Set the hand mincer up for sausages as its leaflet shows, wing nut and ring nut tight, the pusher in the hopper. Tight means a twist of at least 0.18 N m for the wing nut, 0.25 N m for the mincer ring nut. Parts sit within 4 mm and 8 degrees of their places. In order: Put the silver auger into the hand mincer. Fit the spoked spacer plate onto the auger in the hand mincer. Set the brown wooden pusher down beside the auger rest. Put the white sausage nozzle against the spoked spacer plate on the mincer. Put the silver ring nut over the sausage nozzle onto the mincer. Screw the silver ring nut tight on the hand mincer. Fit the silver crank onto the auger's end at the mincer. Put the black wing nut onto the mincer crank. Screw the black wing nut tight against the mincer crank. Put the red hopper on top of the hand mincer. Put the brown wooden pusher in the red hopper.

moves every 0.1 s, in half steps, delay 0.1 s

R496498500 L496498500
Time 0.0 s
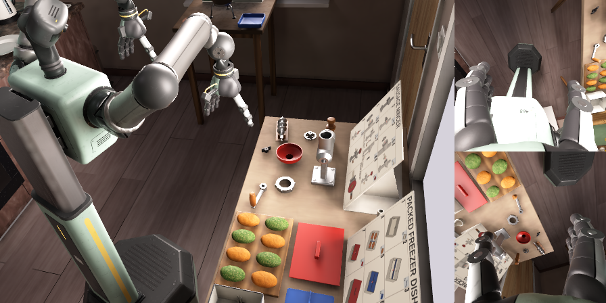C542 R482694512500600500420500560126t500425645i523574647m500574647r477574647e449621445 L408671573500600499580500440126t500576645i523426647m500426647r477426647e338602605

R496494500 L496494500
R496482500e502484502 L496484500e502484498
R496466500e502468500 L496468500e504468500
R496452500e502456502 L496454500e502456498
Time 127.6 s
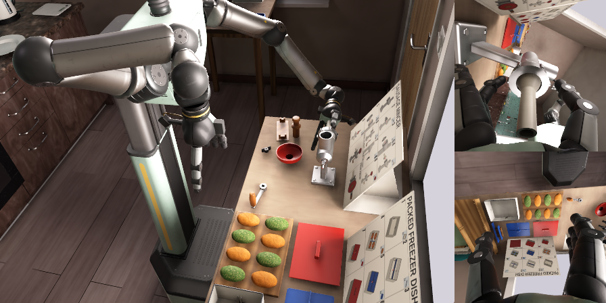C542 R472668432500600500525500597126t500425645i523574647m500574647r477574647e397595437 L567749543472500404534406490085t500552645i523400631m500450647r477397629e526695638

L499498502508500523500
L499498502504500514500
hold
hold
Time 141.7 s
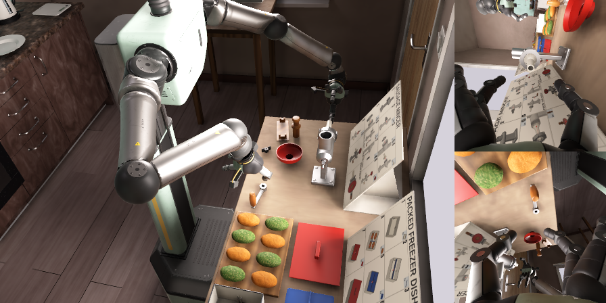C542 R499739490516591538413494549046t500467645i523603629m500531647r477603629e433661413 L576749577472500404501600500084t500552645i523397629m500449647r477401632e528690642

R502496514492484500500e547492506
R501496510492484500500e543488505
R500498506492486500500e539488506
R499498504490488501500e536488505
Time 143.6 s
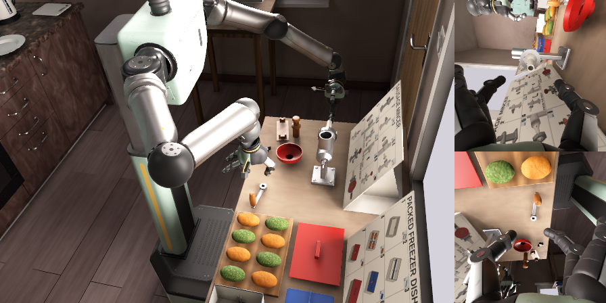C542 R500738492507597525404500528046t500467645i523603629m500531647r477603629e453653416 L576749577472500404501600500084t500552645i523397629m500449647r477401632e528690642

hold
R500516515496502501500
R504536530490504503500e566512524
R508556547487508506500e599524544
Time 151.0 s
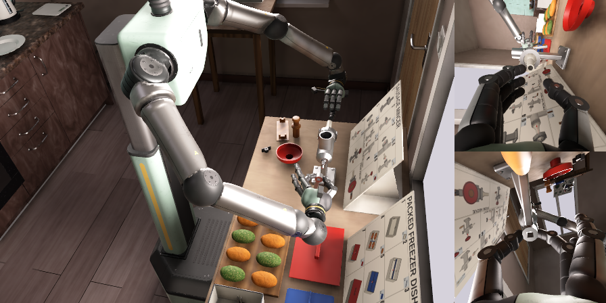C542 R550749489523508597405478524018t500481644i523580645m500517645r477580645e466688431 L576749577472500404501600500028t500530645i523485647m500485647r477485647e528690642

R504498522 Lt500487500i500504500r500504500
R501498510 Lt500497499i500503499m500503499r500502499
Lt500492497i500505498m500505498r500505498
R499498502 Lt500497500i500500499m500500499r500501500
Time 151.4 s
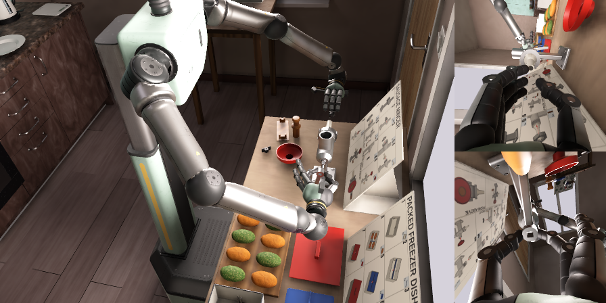C542 R551749494523506597405478524018t500481644i523580645m500517645r477580645e466690433 L576749577472500404501600500011t500518645i523489647m500489647r477489647e528690642

Lt500496500i500499500m500499500
Lt500499501
Lt500494497i500503499m500503499r500503498
Lt500500501i500499500m500499500r500499500
Lt500498500i500500501m500501500r500501500
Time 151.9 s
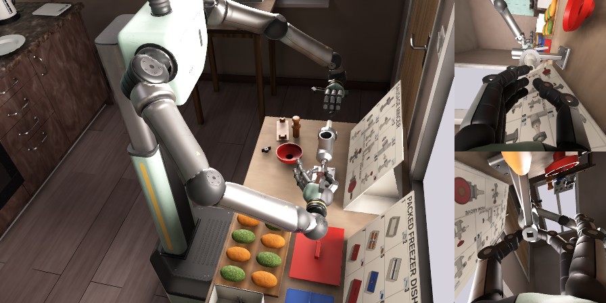C542 R552749494523507597405478524018t500481644i523580645m500517645r477580645e466690433 L576749577472500404501600500004t500512644i523491646m500491646r477491646e528690642

Lt500493498i500502499m500503499r500503499
L496496499t500500501i500499501m500499501r500499501
Lm500498501
Li500498501r500497501
hold
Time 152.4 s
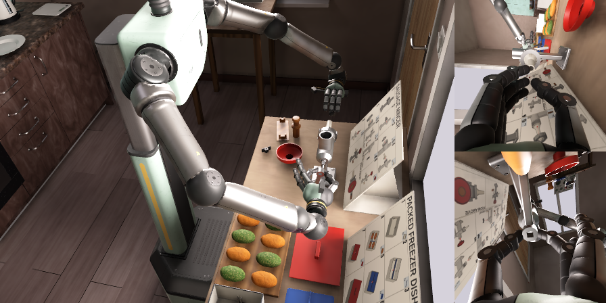C542 R552749494523507597405478524018t500481644i523580645m500517645r477580645e466690433 L576749577472500404501600500002t500511644i523490647m500491646r477491646e528690643

Lt500501500
R499496502498500501500
R502496506496502501500
R506494507496502501500
R506496507
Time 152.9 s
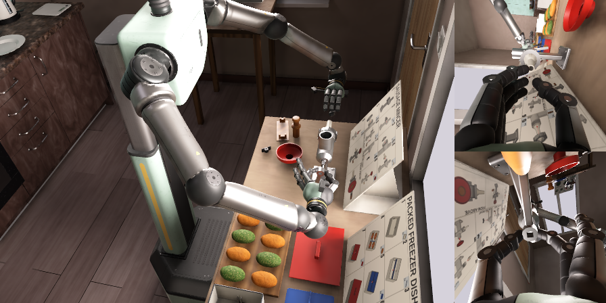C542 R552749495524508597406478525018t500481644i523580645m500517645r477580645e466689432 L576749577472500404501600500005t500512645i523489647m500490647r477489647e528690643

R503496510
R501498510
R501498510
R499498511
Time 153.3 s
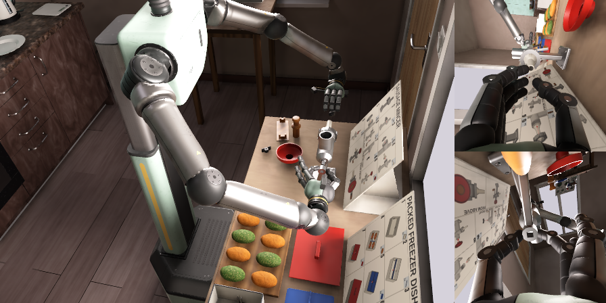C542 R553748496524509597406478526018t500481644i523580645m500517645r477580645e467689433 L576749577472500404501600500005t500513645i523489647m500490647r477489647e528690643

R499498511
R501498510
R501498510
R501498510
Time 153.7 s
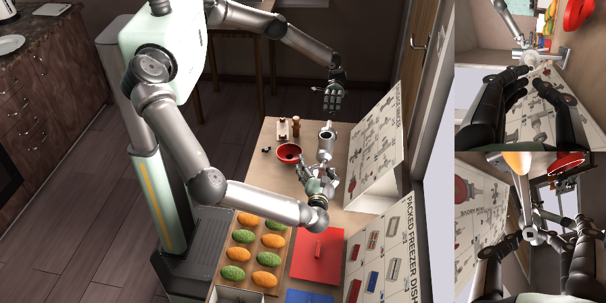C542 R554748498524509597406478526018t500481644i523580645m500517645r477580645e467689433 L576749577472500404501600500005t500513645i523489647m500490647r477489647e528690643

R501498510
R501498510
R501498510
R501498510
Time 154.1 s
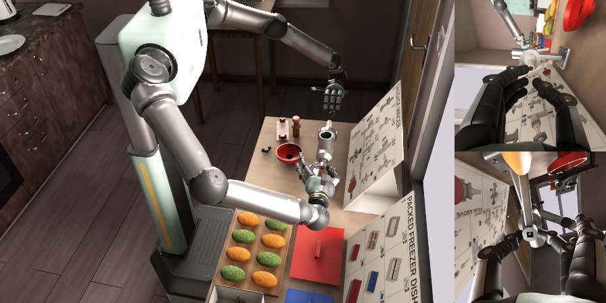C542 R554749501524509597406478526018t500481644i523580645m500517645r477580645e468690434 L576749577472500404501600500005t500513645i523489647m500490647r477489647e528690643

R501496510
R501496510
R501498510
R500498508498502494500
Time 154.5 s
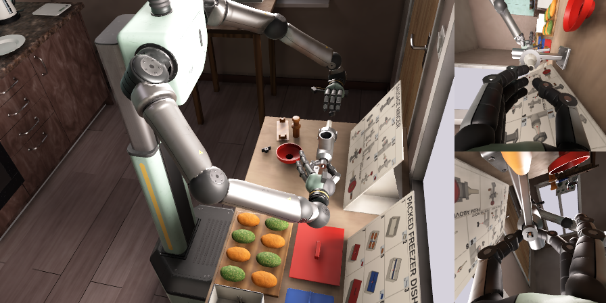C542 R555748503524509597406478526018t500481644i523580645m500517645r477580645e468690434 L576749577472500404501600500005t500513645i523489647m500490647r477489647e528690643

R499496504494502485500
R496496501492500477500
R496498499493498475500
R496498499495500483500
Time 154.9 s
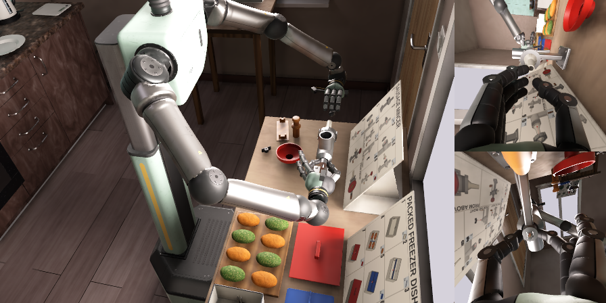C542 R555748504526510596404489527018t500481644i523580645m500517645r477580645e468690434 L576749577472500404501600500005t500513645i523489647m500490647r477489647e528690643

R498498501498500492500
hold
hold
Rt500528486i500499500m500458474r500499500
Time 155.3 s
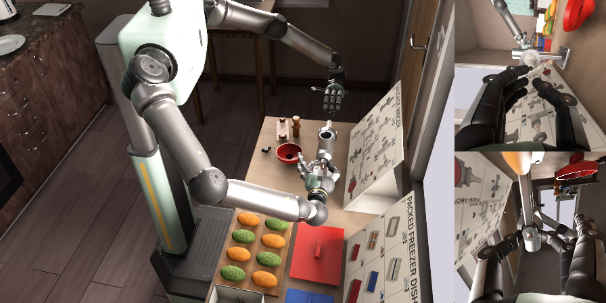C542 R555748504526509596404497526018t500481644i523580645m500517645r477580645e468690434 L576749577472500404501600500005t500513645i523489647m500490647r477489647e528690643

Rt500514495m500478491
Rt500499500i500501500m500499500r500501500
Ri500501500m500500499r500501500
Rm500500499
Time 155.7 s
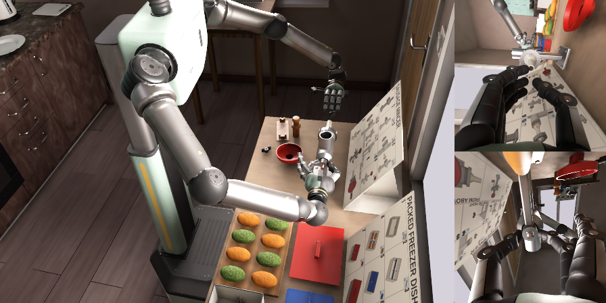C542 R555748504526509596404497527021t500480644i523580645m500518646r477580645e468690434 L576749577472500404501600500005t500513645i523489647m500490647r477489647e528690643

Rt500500499
Rt500499500m500501500
Rt500495500i500503499m500505500r500503499
Rt500492501i500512493m500508501r500512493
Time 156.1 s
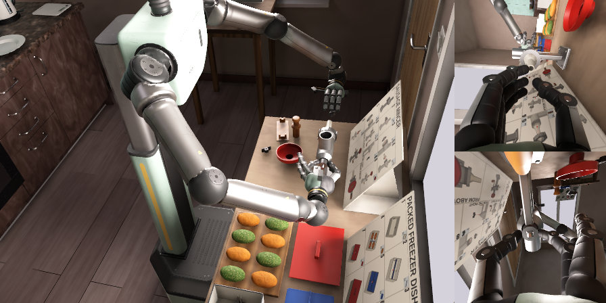C542 R555748504526509596404497527024t500478644i523580645m500520646r477580645e468690434 L576749577472500404501600500005t500513645i523489647m500490647r477489647e528690643

Ri500512493r500512493
Rt500496501i500515489m500503501r500515489
R497498497i500511491m500501500r500511491
R492498486i500507494r500507494
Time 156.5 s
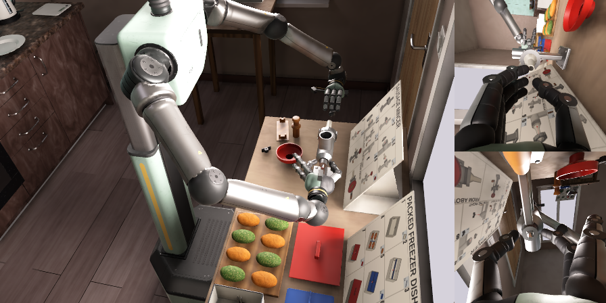C542 R555748504526509596404497526037t500472645i523595636m500527647r477595636e468690434 L576749577472500404501600500005t500513645i523489647m500490647r477489647e528690643

R488498470i500506495r500506495
R481498453i500506495r500506495
R472500448497502503500i500507494r500507494
R442506470486508516500i500504496r500504496
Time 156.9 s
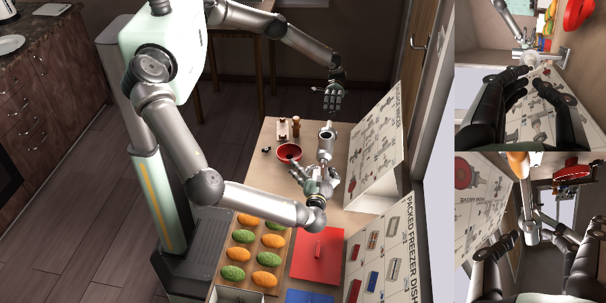C542 R552748496527510596404497527038t500471645i523600632m500527646r477600632e466689432 L576749577472500404501600500005t500513645i523489647m500490647r477489647e528690643

R412510503475512529500i500502498r500502498e431442442
R396514528467518538500e427436445
R398516544462520543500
R407518562460522546500
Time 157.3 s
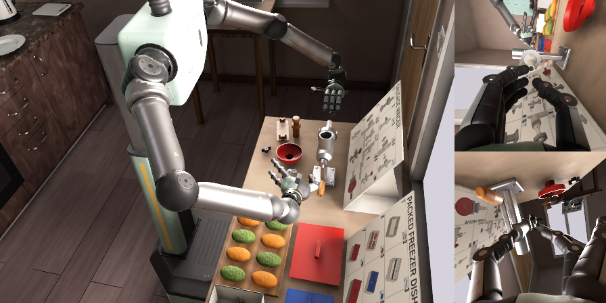C542 R534752497532535588410482540038t500471645i523602629m500527646r477602629e451678421 L576749577472500404501600500005t500513645i523489647m500490647r477489647e528690643

R421520577460522544500
R437522589457524542500
R449522596457524540500
R461522601458524536500e617524550
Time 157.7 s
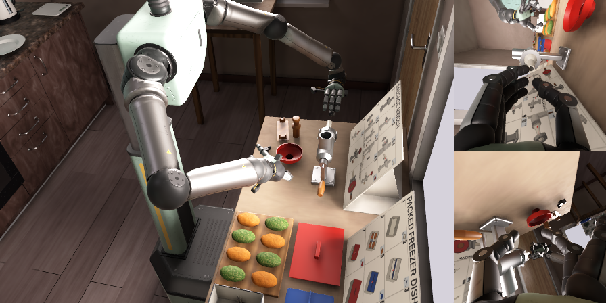C542 R518758515528570566428470562038t500471645i523603629m500527646r477603629e448673418 L576749577472500404501600500005t500513645i523489647m500490647r477489647e528690642

R471522603459524532500e650530582
R481522600460522529500e660536613
R488520596463518524500e657530639
R494518593466518519500e641516659
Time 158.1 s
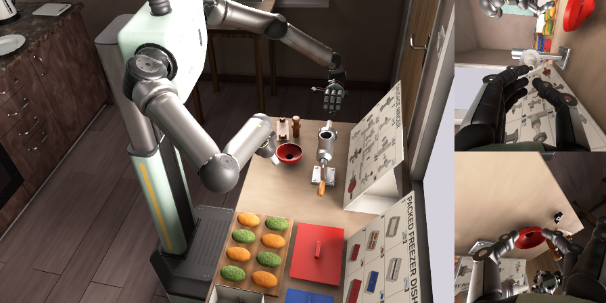C542 R512764539516592535448477582038t500471645i523603629m500527646r477603629e484681442 L576749577472500404501600500005t500513645i523489647m500490647r477489647e528690642

R496518594466518519500e624506678
R498518596466516519500e598500689
R498514585469514516500e571484674
R497510567476512511500e548466642
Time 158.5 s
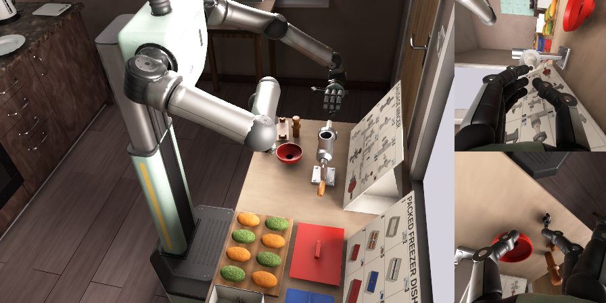C542 R511768556506599513459491591038t500471645i523603629m500527646r477603629e503682471 L576749577472500404501600500005t500513645i523489647m500490647r477489647e528690642

R498510546483510507500e533458607
R498506532487506506500e519464580
R498502517493502504500e508480545
Re502492516
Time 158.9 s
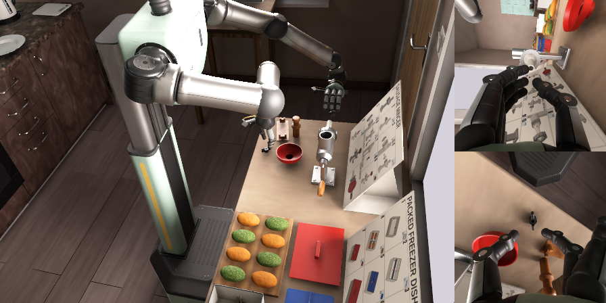C542 R511770566501600500465500594038t500471645i523603629m500527646r477603629e510675497 L576749577472500404501600499005t500513645i523489647m500490647r477489647e528690642

hold
hold
R490504501502502501500e501500502
R485512504502504501500e501498504
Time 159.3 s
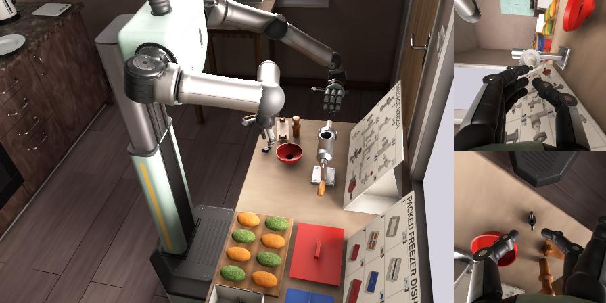C542 R510771566500600500465500594038t500471645i523603629m500527646r477603629e511674499 L576749577472500404501600500005t500513645i523489647m500490647r477489647e528690642

R488528503e501500510
R494540500e497510513
R498536499
R499526498
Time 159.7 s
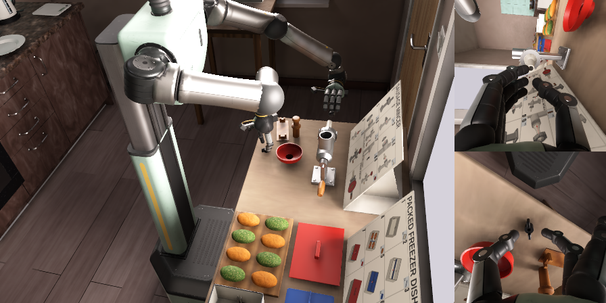C542 R509778567499600500467500594038t500471645i523603629m500527646r477603629e510675501 L576749577472500404501600499005t500513645i523489647m500490647r477489647e528690642

R497518497
R498512499
hold
hold
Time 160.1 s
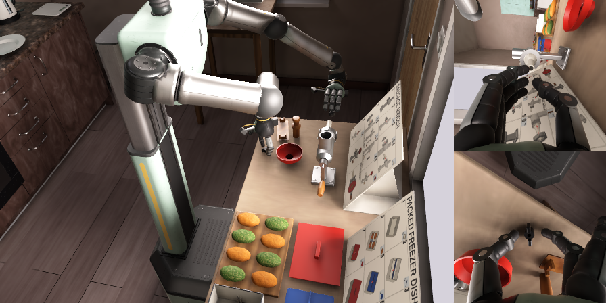C542 R509782567499600500467499594038t500471645i523603629m500527646r477603629e510677501 L576749577472500404501600500005t500513645i523489647m500490647r477489647e528690642

R498498499
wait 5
R499498496
hold
R498500499
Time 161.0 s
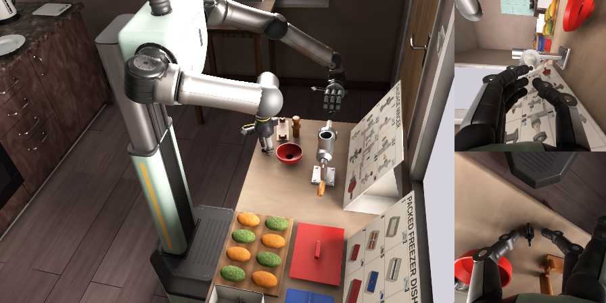C542 R509781567500600500467499594038t500471645i523603629m500527646r477603629e510677501 L576749577472500404501600499005t500513645i523489647m500490647r477489647e528690642

hold
R498498499t500504500m500497500
R499498498499502498500t500505500m500496500
Rt500505500m500496500
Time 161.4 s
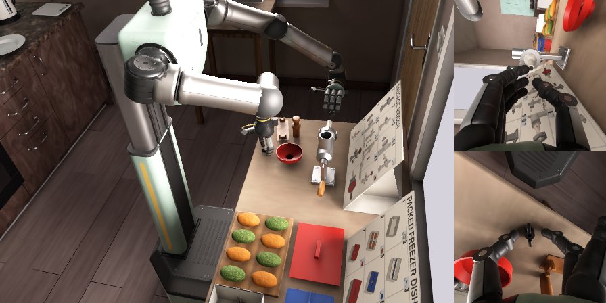C542 R509782567500600501467499594037t500472645i523603629m500526646r477603629e509677501 L576749577472500404501600500005t500513645i523489647m500490647r477489647e528690642

Rt500505500m500496500
Rt500505500m500496500
R498498499t500505500m500496500
Rt500505500m500496500
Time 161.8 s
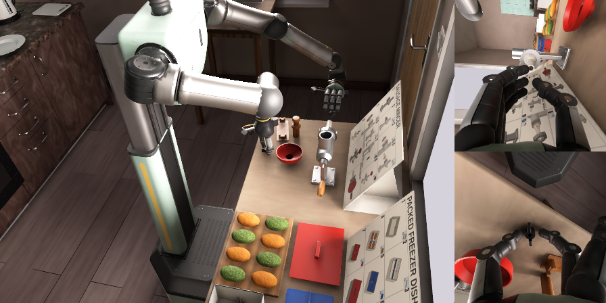C542 R509782567500600500468500595026t500478645i523603629m500521646r477603629e509677501 L576749577472500404501600500005t500513645i523489647m500490647r477489647e528690642

Rt500505500m500496500
Rt500505500m500496500
Rt500505500m500496500
Rt500505500m500496500
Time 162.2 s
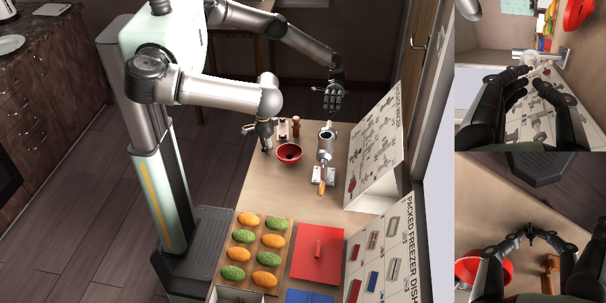C542 R509782567500600500467500595015t500484645i523603629m500517646r477603629e510677501 L576749577472500404501600500005t500513645i523489647m500490647r477489647e528690642

Rt500503499i500499500m500495499
Rt500508496i500495504m500487494r500495504
Rt500513494i500494505m500479490r500494505
Rt500514494i500494505m500478490r500494505
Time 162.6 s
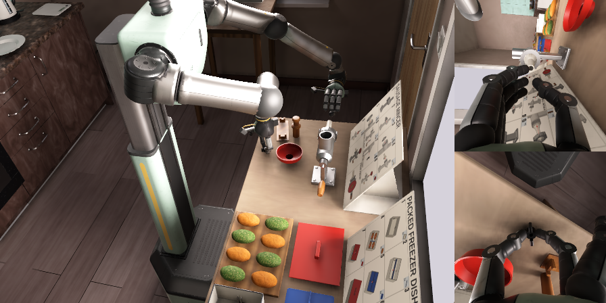C542 R509782567500600500468500595012t500486645i523600631m500515646r477600631e509677501 L576749577472500404501600500005t500513645i523489647m500490647r477489647e528690642

R498492499t500514494i500494505m500478490r500494505
R498480499i500493505r500494505
R500468494502500499500i500493504r500493505
R502458483506500498500i500493504r500493504
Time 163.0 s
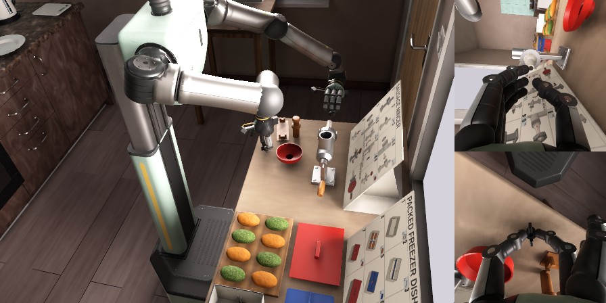C542 R509779567500600501467500595011t500486645i523592637m500515646r477593637e510676500 L576749577472500404501600499005t500513645i523489647m500490647r477489647e528690642

R506458461518498497500i500493504e505464416 L490496492503500497500
R513466432531496494500i500493504r500494503e488468352 L477494483507500494500
R518470410542496493500i500494503r500493504e458480308 L464490474510498489500
R519472408545498492500i500494503r500493504e427490302 L449486464516498481500
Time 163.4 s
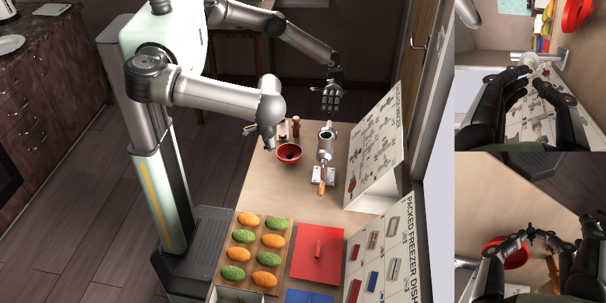C542 R512771556504598517465485593011t500486645i523584642m500515646r477585641e510670482 L573749575472504404504600503005t500513645i523489647m500490647r477489647e527689646

R522472409547498490500 L437482457521498476500
R524474411546496488500 L428484449521494476500e430520572
R528474410548496487500 L424488439521486476500e423532562
R536476408550498485500 L423498429517478479500e425530551
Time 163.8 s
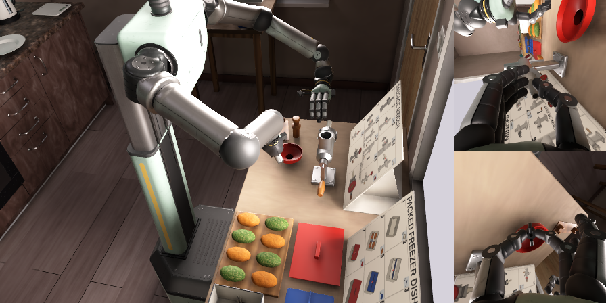C542 R518764538511586550461458582011t500486645i523579644m500515646r477580644e490669442 L560747564478522405520596518005t500513645i523489647m500489647r477489647e515690663

R543476404551498482500 L425506419512472484500
R545476405551498480500 L429516413506464492500
R550476406550498478500 L437526409502456499500
R555478409552498478500 L442536408498448507500
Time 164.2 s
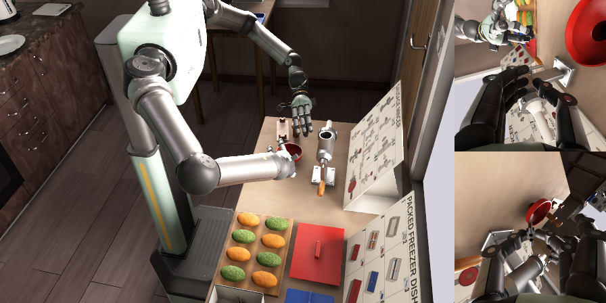C542 R528758517520560578453437561011t500486645i523579644m500515646r477580645e466669424 L545750546502532405524592532005t500513645i523489647m500489647r477489647e500698671

R556480413552498478500 L451542408495444514500
R558480416550498477500 L455548407493442520500
R563478417550498477500 L460556403493438527500
R555482434544498478500 L479554412494448522500
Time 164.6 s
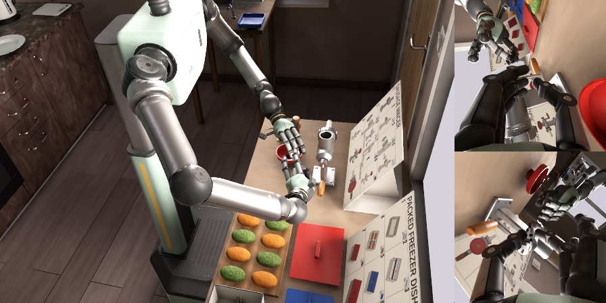C542 R541752498526523594439428534011t500486645i523579644m500515646r477580645e460678424 L536759526537531412499594533005t500513645i523489647m500489647r477489647e483717660

R546486455537498482500 L500550421496464516500
R534492487526498489500 L517540440498480509500
R522498519 L524528458
R513498534 L522518473
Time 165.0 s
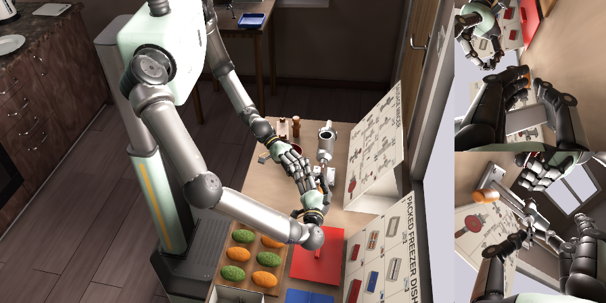C542 R550749489525498597431430517011t500486645i523579644m500515646r477580645e465692434 L538769511553534422481594528005t500513645i523489647m500489647r477489647e471731639

R506496530502502501500 L514510482
R501498518 L505506488
L501500496
R501498504 L500498500
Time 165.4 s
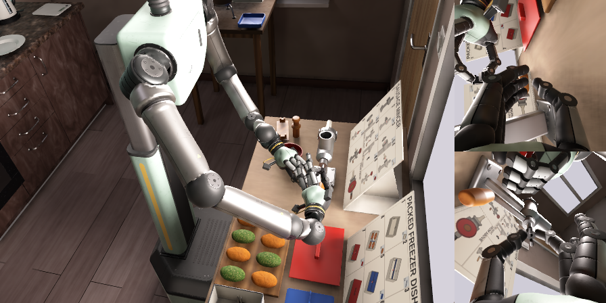C542 R551749493526497597431429516011t500486645i523579644m500515646r477580645e466694436 L541772507553534422481594528005t500513645i523489647m500489647r477489647e473732633

hold
hold
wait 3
R499498504 L499500504
R500498506 L501500504
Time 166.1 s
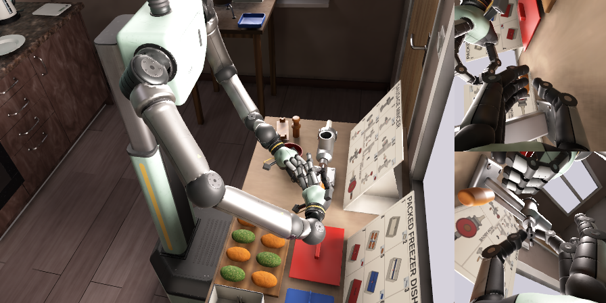C542 R552749494526497596431429516011t500486645i523579644m500515646r477580645e466694436 L541772507553534422481594528005t500513645i523489647m500489647r477489647e474732632

hold
hold
hold
R499498502501498498500 L500498500
R502498506505494497500 L501500498
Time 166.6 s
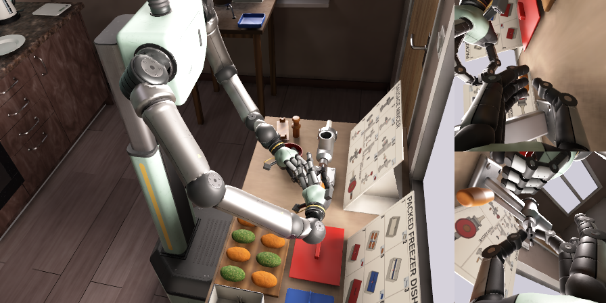C542 R552749494526497597431429516011t500486645i523579644m500515646r477580645e466695436 L542772507553534422481594528005t500513645i523489647m500489647r477489647e474732632

R502500508510492497500 L503502495e513500493
R503502510512492497500 L503502495
R503502510508496498500 L503502495
R501498510 L503500495
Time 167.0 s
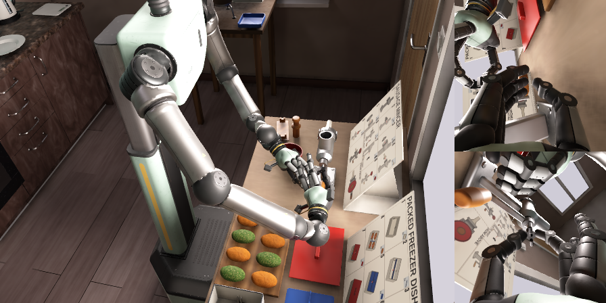C542 R552750495521490597429430508011t500486645i523579644m500515646r477580645e470698442 L543773506553534422481594528005t500513645i523489647m500489647r477489647e475732631

R498498509 L503500495
R501498510 L503500495
R501498512 L505500495
R499498502 L499498504
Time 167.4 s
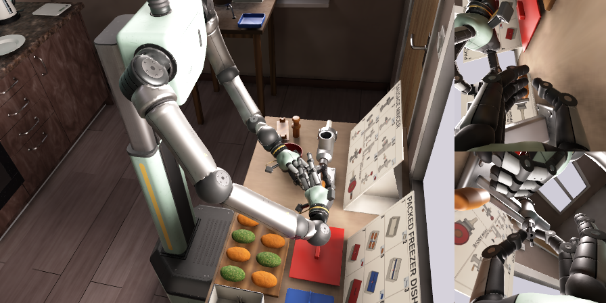C542 R553750496521489597429430507011t500486644i523579644m500515646r477580645e470699443 L543773504553534422481594528005t500513645i523489647m500489647r477489647e476732630

hold
hold
hold
hold
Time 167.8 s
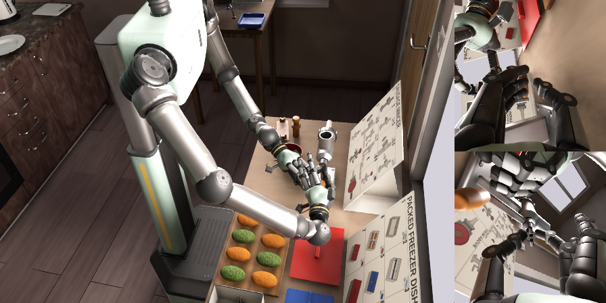C542 R553750496521489597429430507011t500486644i523579644m500515646r477580645e470699443 L543773505553534422481594528005t500513645i523489647m500489647r477489647e476732630

L498498501
hold
R498496499
R495496495
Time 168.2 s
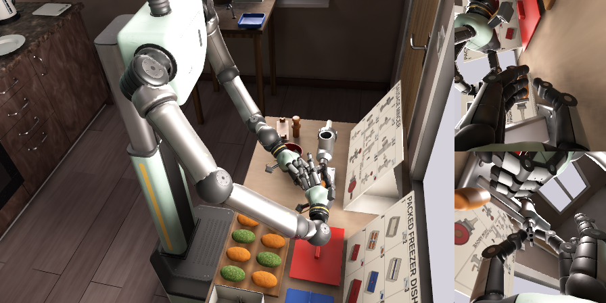C542 R553750496521489597429430507011t500486644i523579644m500515646r477580645e470699443 L543773505553534422481594528005t500513645i523489647m500489647r477489647e476732630

R497498495
R498498499
hold
hold
hold
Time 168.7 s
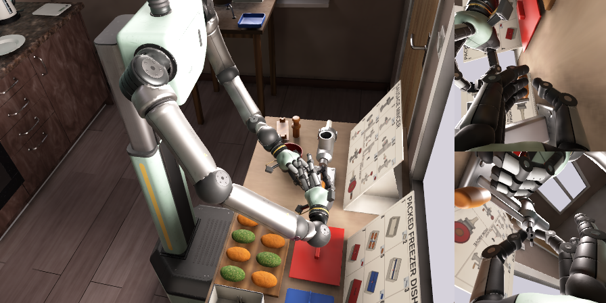C542 R552750495521489597429430507011t500486644i523579644m500515646r477580645e470699443 L543773505553534422481594528005t500513645i523489647m500489647r477489647e476732630

R499498502498500501500 L499498498
R499500504496502501500 L501498496
R500500506496502501500 L501500496
R501498510 L501502496
R502498514
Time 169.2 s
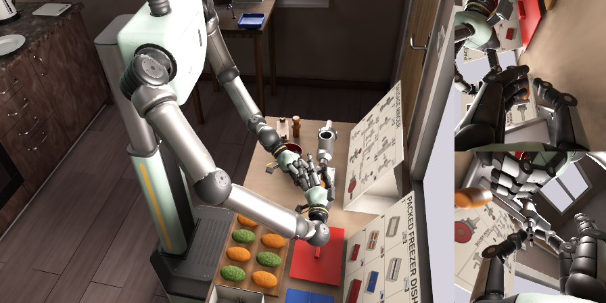C542 R553750495522491597429430509011t500486644i523579644m500515646r477580645e470698442 L544773504553534422481594528005t500513645i523489647m500489647r477489647e476732629

R502498514
R501498512
R501498512 L499498502
hold
